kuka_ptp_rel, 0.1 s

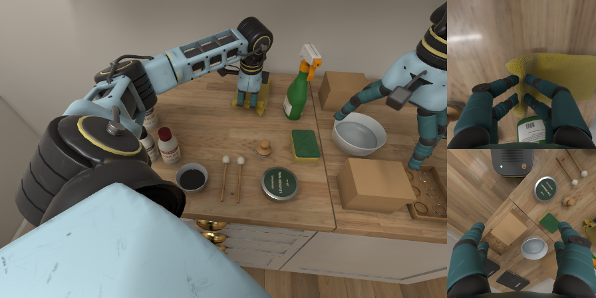R joints 126 -11 -117 61 -42 83 149, 466 93 1121, 0 0 -100, 0 100 0, 112, tips 19 -66 131, 19 66 131, -19 66 131, -19 -66 131. L joints 42 60 -37 85 -117 92 51, 509 441 914, 8 6 -99, 77 62 10, 3, tips 19 11 129, 19 -8 128, -19 -8 128, -19 9 128. Torso joints 725. Camera 101 60 1416, 38 46 -80, 77 -63 0

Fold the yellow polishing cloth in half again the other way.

L: PTP_REL {A1 0.88, A2 -0.35, A3 -0.05, A4 -0.82, A5 -0.14, A6 0.51, A7 -0.54}
L: GRIP(0.0)
